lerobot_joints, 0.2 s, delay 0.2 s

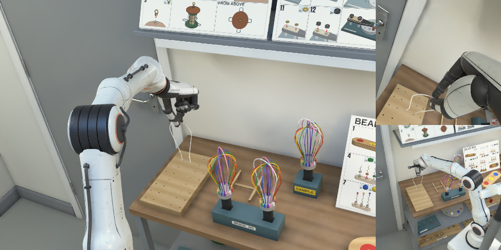R joints -2 19 90 -38 46 32, 747 -15 233, 1 0 -100, 90 -43 1, 0, tips 21 55 176, 23 76 178, 9 62 100, -14 58 89, -30 56 81. Torso joints 556. Base. Camera -477 -363 1098, 79 21 -57, 15 -98 -14
{"j1.pos": -2.3, "j2.pos": 19.2, "j3.pos": 90.2, "j4.pos": -38.0, "j5.pos": 45.6, "j6.pos": 31.8, "grip.pos": 0, "thumb_x.pos": 21.3, "thumb_y.pos": 55.3, "thumb_z.pos": 176.4, "index_x.pos": 23.2, "index_y.pos": 75.8, "index_z.pos": 178.0, "middle_x.pos": 9.1, "middle_y.pos": 62.1, "middle_z.pos": 100.4, "ring_x.pos": -14.1, "ring_y.pos": 58.1, "ring_z.pos": 88.9, "little_x.pos": -30.5, "little_y.pos": 56.1, "little_z.pos": 80.9, "t1.pos": 555.9, "forward.pos": 0.0, "left.pos": 0.0, "turn_left.pos": 0.0}

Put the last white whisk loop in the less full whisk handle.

{"j1.pos": 1.8, "j2.pos": 8.8, "j3.pos": 92.6, "j4.pos": -37.4, "j5.pos": 54.8, "j6.pos": 25.2, "grip.pos": 0, "thumb_x.pos": 21.4, "thumb_y.pos": 57.2, "thumb_z.pos": 176.2, "index_x.pos": 23.3, "index_y.pos": 74.0, "index_z.pos": 177.7, "middle_x.pos": 9.0, "middle_y.pos": 62.0, "middle_z.pos": 100.2, "ring_x.pos": -14.3, "ring_y.pos": 58.3, "ring_z.pos": 88.6, "little_x.pos": -29.5, "little_y.pos": 56.1, "little_z.pos": 81.6, "t1.pos": 555.9, "forward.pos": -0.1, "left.pos": 0.0, "turn_left.pos": 0.0}
